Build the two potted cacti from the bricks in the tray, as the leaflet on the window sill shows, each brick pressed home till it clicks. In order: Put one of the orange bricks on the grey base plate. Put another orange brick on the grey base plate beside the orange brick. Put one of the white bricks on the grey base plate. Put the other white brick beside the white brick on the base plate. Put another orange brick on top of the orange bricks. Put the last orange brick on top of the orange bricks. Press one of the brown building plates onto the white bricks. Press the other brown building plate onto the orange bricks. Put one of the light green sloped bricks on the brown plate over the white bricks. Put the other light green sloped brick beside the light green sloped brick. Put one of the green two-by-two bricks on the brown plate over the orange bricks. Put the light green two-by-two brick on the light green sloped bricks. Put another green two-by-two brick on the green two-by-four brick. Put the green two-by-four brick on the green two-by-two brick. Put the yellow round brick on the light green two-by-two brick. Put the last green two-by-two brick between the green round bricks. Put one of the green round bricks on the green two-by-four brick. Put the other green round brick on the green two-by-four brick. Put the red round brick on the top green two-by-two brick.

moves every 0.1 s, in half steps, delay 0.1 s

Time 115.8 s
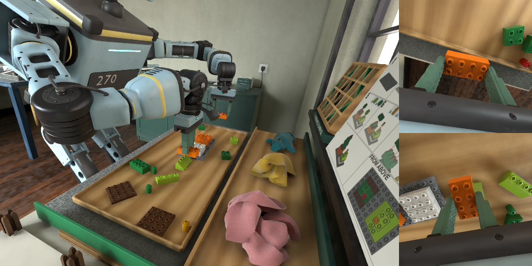C523 R496579397500600500462500408031e438535346 L531576488500600500405500531063e505503559

R522500573
R521500571499498498500
R521502571499498498500
R519500572500496500500
R519498572
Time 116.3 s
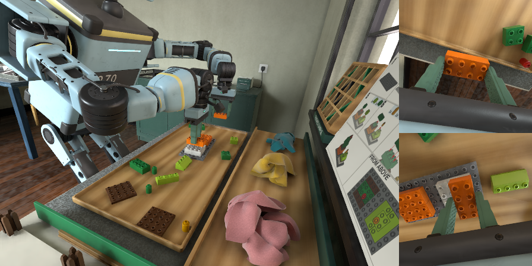C523 R502579418500600500465500407031e449536360 L531576488500600500405500531063e505503559

R519496572500496500500
R519498575e531490561
R518502573
R513508550502498499500
R507518524
